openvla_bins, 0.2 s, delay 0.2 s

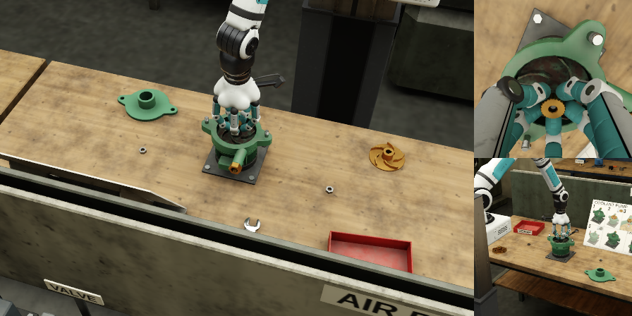R -1 -82 1329, -1 65 76, -68 55 -48, 21, tips 0 -18 147, 17 -5 147, 11 15 146, -10 15 146, -17 -5 147. Base. Camera 1090, 1 -65 -76

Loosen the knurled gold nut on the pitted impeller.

128 128 128 129 76 66 9 128 128 128 128 128 128 128 128 128 128 128 128 128 128 128 128 128 128
